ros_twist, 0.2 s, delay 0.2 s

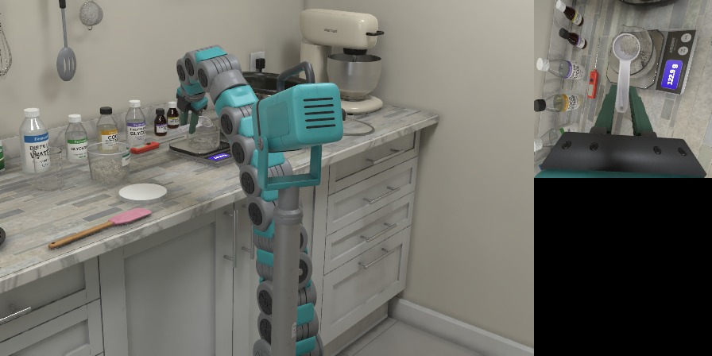R 559 -166 1005, 49 -33 -80, -87 -12 -48, 22. Camera -828 1163 1528, 60 -73 -33, -77 -64 2

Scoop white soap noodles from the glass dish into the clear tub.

twist: {linear: {x: -0.045, y: -0.022, z: 0.002}, angular: {x: -0.28, y: 0.23, z: 0.63}}
gripper: {position: 0.000}
